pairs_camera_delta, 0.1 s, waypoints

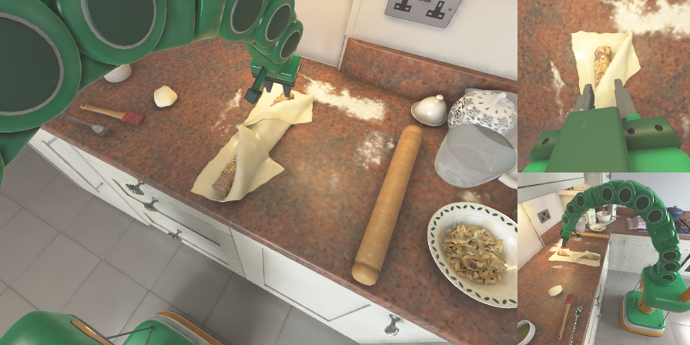R 49 -206 665, 14 15 98, 94 29 -18, 36. Camera 1481, -3 -53 -84

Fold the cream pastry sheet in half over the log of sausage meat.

position x=+81 y=+22 z=+25 rotation rx=+0.2 ry=-2.7 rz=+0.1
